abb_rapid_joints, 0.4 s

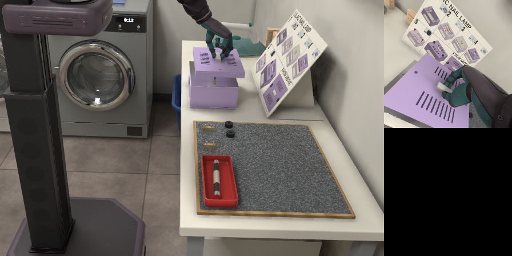R joints 12 56 37 118 49 -42 -54, 503 136 166, 1 -2 -100, 100 3 1, 9, tips 17 36 123, 22 60 125, 10 60 124, -10 41 57, -20 38 53. Torso joints 878. Base. Camera 369 -1260 685, 4 86 -50, 100 -1 5
MoveAbsJ [12.2,56.0,37.4,117.6,48.7,-42.1,-53.8], vmax, fine, tool0;
g_MoveTo 9.4;
Set_thumb [16.6,35.6,123.2];
Set_index [21.9,60.1,124.6];
Set_middle [9.6,60.0,124.2];
Set_ring [-9.8,41.4,56.9];
Set_little [-20.4,38.4,53.4];
Set_torso [877.6];
Set_base [0.0,0.0,0.0];

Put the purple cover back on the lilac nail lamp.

MoveAbsJ [8.7,57.3,38.1,118.0,49.3,-46.0,-51.6], vmax, fine, tool0;
g_MoveTo 0.0;
Set_thumb [18.8,73.7,102.1];
Set_index [20.0,41.1,116.6];
Set_middle [5.3,42.0,114.9];
Set_ring [-10.4,41.0,57.1];
Set_little [-19.6,38.3,53.9];
Set_base [-0.1,0.0,0.0];
